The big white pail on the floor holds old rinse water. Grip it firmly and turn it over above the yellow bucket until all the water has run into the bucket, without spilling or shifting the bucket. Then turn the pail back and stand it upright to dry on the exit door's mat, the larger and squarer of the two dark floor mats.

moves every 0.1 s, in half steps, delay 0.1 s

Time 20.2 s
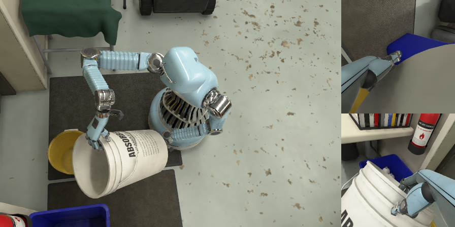C566 R467819347552585500439537430001t517579624i524599629m507594629r489600622l473613606e443796436 L510917345422449463527420554000t566367567i525376613m505371620r486379615l465394597e617881393

R413510566506512477500e511476597 L504464563504512477500e542484528
R415520566507516479500e515474588 L494480566506516478500l501502500e533490495
R423530568512518483500e519470579 L487496567508520482500e522496477
R431538570515520487500e521464569 L481508566513522486500l501503500e513498477
R441544567517522488500e523462561 L480516563514522489500i501502500e507500479
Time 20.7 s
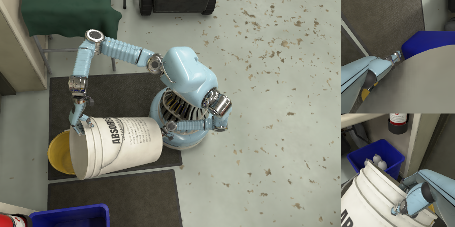C566 R447825365568573497440554442001t517579624i524599629m507594629r489600622l473613606e445793459 L508913364409468473517412545000t566367567i524376612m505371620r486379615l466393598e625878397

R449544564517522488500 L481518560516522490500
R452552553515518487500 L486518551515520487500
R448558536513514486500 L489516539511516485500i500503500
R448558522509508484500 L494510523507510485500
R455548512501502483500 L498500508500504485500l501503499
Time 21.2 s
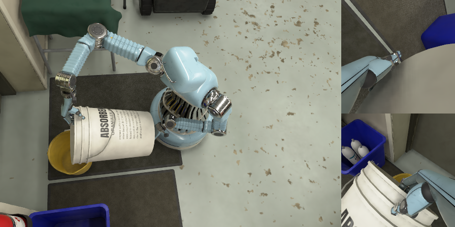C566 R433840379577564494439569460001t517580624i524599628m507594629r489600622l473613606e447790467 L505918379403483485512406531000t566367567i524375612m505371620r486379615l466394598e624879391

R461540509496500485500 L503494499496500485500i500504500
R464536508494498489500 L501492494493498486500i500505500
R463534509493498490500 L500490491493498486500l501503500
R464530508492500490500 L497486492493500486500
R466526507491500487500 L497484492492500488500i500505500
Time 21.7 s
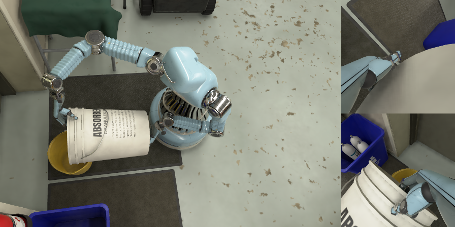C566 R423850382585553493450575457001t517580624i524600628m507594629r489600622l473613606e446798463 L505918378401496485498407536000t566367567i524375613m505371620r486379615l467394597e620880390

R466524507491500487500 L497484488492500488500l500503500
R466522507492502490500 L497482483492502488500i500505500
R469522506492504490500 L499480478492502488500i500505500
R473520507492506490500 L499478473492504488500
R474518508491506491500 L499478473492506490500
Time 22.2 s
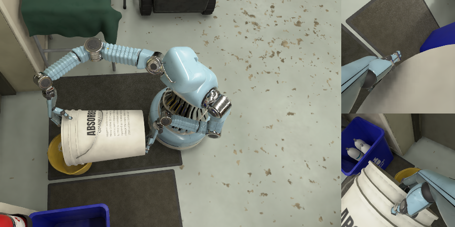C566 R415856384591541487459577451001t517580624i525600628m507594629r489600622l473613606e444807458 L505913374401507487488411543000t566367567i524377613m505371620r486379615l466395598e616881388

R477514507491506491500 L497476472492506490500
R476514509491506491500 L496472470490506489500l500501500
R476512509490506489500 L496470470490506489500
R476510509490506489500 L494466469490506489500l500500499
R476508509489508491500 L493464468490508489500e479500468
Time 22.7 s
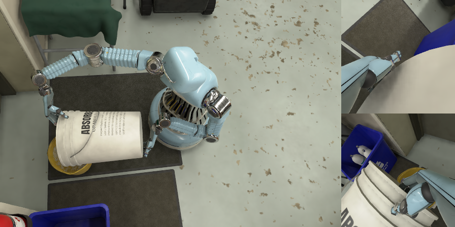C566 R410860387593529479464576446001t517580624i525600628m507594629r489600622l473613606e444813454 L504906366402516492482416552000t566367567i524378613m505371620r486379615l466396598e612881382

R476510509491510491500 L489462466489508491500i500502499l501499500
R477512512489510491500 L488462464489508491500
R477510512489510491500 L488460464490508489500
R477510512491508491500 L488464468489508491500
R481508509492506494500 L488472473490508493500
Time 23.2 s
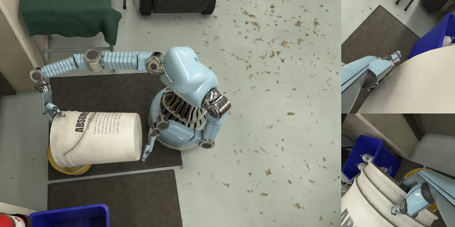C566 R405862390593518468466574442001t517580624i525600628m507594629r489600622l473613606e444817449 L501895357403526497478424561000t566367567i524377613m505371620r486379615l467395598e605881372

R484508506495506496500 L491482481494504495500i499502500l499500500e486500498
L495492491
L498498499500500500500i500501500
hold
hold
